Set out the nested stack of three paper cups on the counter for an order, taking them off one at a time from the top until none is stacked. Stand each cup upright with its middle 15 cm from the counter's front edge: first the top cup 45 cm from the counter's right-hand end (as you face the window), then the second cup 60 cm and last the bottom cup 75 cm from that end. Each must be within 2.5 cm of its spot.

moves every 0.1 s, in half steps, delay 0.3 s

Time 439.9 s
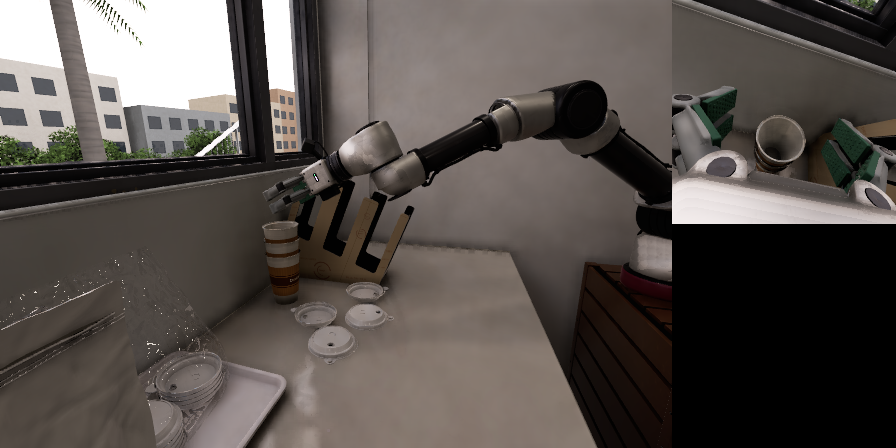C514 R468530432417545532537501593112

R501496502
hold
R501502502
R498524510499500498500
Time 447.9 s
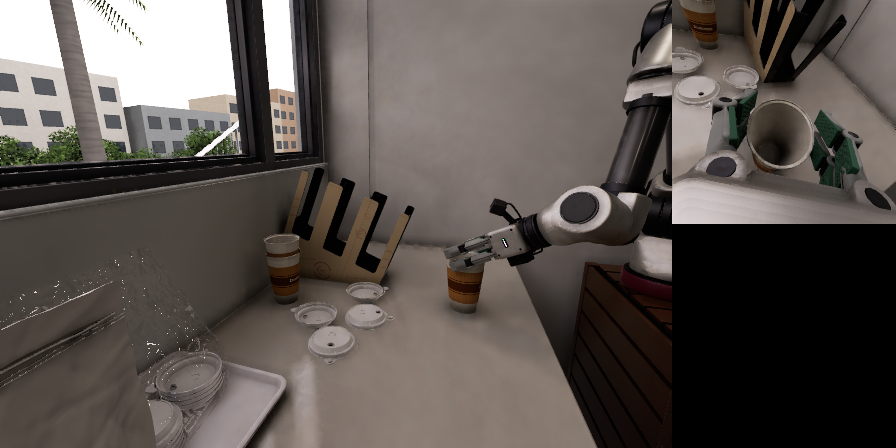C514 R569563417446550568578501562076

hold
R502498499
hold
hold
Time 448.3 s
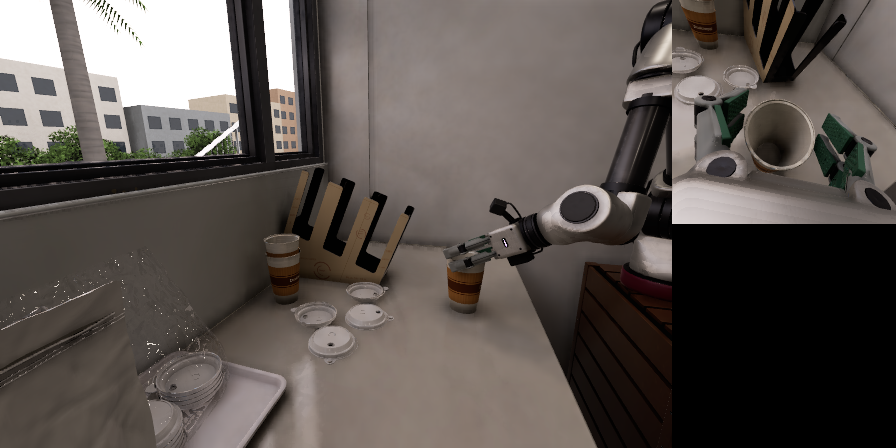C514 R569563417446550568578501562104

R501484502
R501458502
R494432500
R476416499500496500500
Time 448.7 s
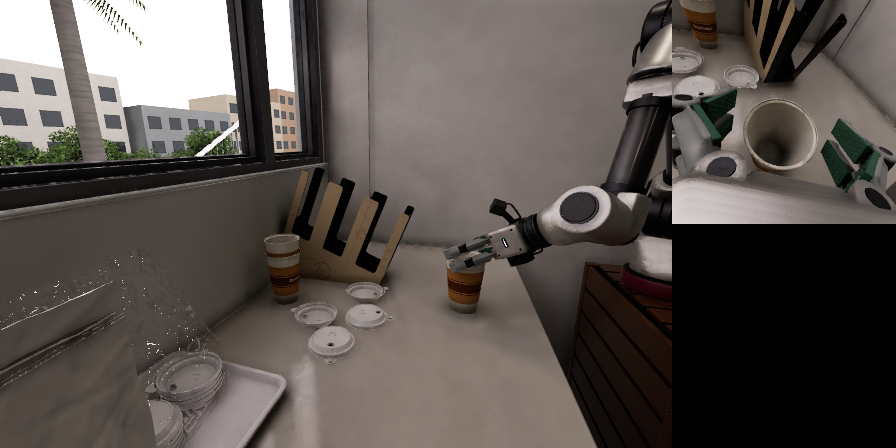C514 R569563417446550568578501562112

R450420499500492500500
R425440501499488498500
R406460503499484498500
R398472504498480501500
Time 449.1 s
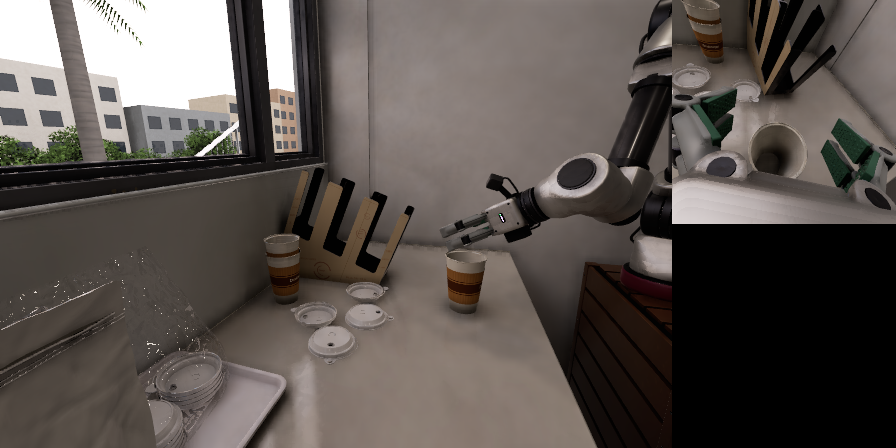C514 R565549417445550566577501564112

R396480505498478501500
R396484507497476499500
R395486509497476499500
R392488513498474501500
